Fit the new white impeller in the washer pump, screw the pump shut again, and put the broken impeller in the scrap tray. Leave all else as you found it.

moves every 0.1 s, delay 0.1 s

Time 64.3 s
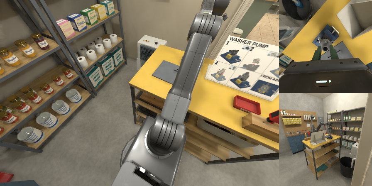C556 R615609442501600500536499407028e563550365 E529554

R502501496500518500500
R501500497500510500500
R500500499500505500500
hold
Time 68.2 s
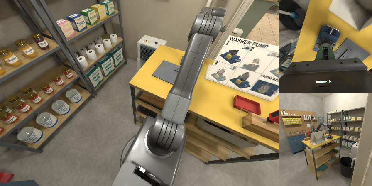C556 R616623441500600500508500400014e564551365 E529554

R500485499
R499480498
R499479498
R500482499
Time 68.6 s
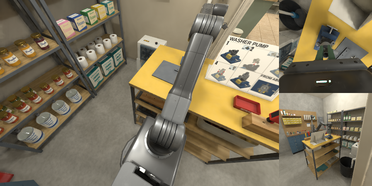C556 R616617440500600500508500400014e563550364 E529554

R500490500
hold
R499499499
hold
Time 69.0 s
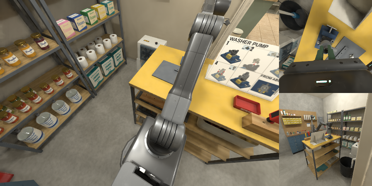C556 R616612441500600500508500400014e563550364 E529554

R500499497500499500500
R501499491500496500500
R502500483500492500500
R501503472500487500500
R500507465500483500500
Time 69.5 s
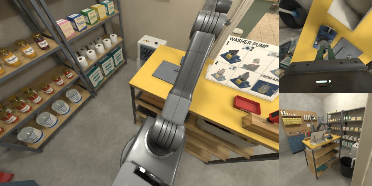C556 R616613437500600500514500401014e563546361 E529554

R498510461500482500500
R496515459500482500500
R494519458500482500500
R492520457500482500500
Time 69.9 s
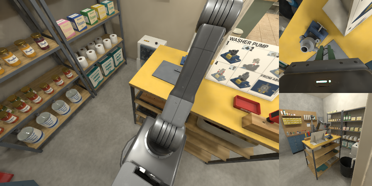C556 R616618421500600500540500408014e561534350 E529554

R492520457500482500500
R492521457500482500500
R491521458500482500500
R491521457499482500500
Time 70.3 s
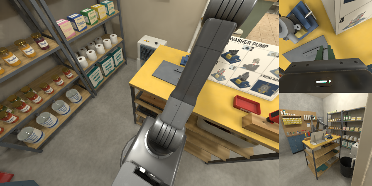C556 R613627402500600501564501423014e559525340 E529554

R492521457499482500500
R492521458500482500500
R492521458500483500500
R492521461500484500500
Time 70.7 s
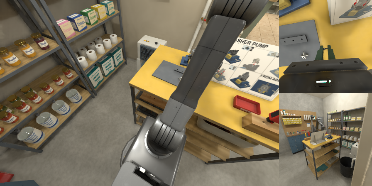C556 R609637384500600500583500444014e558521332 E529554

R494523472500488500500
R496524483499493500500
R498520492499497500500
R499514497
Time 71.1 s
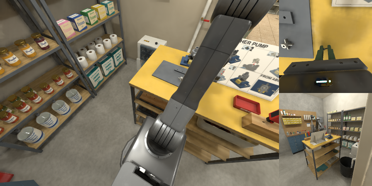C556 R607647371499600500592500460014e559520331 E529554

R499509499
R500505500
R500502500
hold
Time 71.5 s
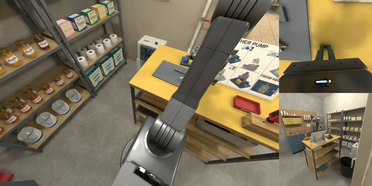C556 R607652371499600500592500461014e561522333 E529554

hold
R499499499500500500514
hold
hold
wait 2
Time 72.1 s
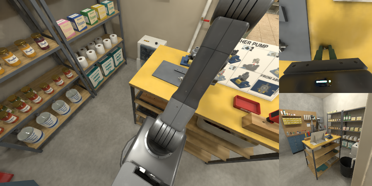C556 R607653371499600500592500461028e561522333 E529554

hold
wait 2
R499488500
R499476503501500499540
R500469517502500499540
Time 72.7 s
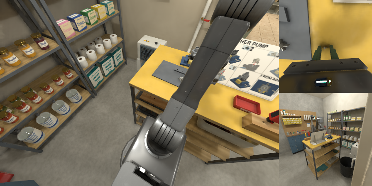C556 R607649371500600500592500461028e560522332 E529554

R501468532502500499540
R502471542502500499539
R502474545502500499500
R502475546502500499500
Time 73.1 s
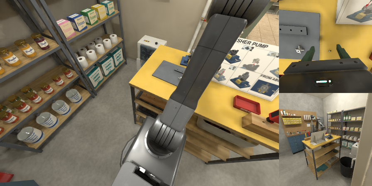C556 R607636386501600503592500461075e556519331 E529554

R502475546503500499500
R502475546503500499500
R502474546503499499500
R502475546503499499500
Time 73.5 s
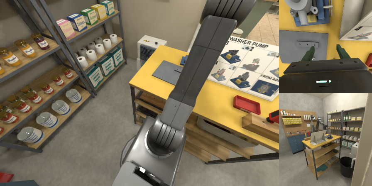C556 R609625407503600506592500461075e555523338 E529554

R502475547503500499500
R503475547503500499500
R503475546503500499500
R502477542503500499500
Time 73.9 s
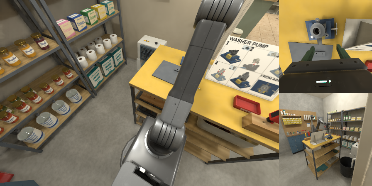C556 R610614428504599510592500461075e556529347 E529554

R501480537503500499500
R501485527503500499500
R501490517
R500495507
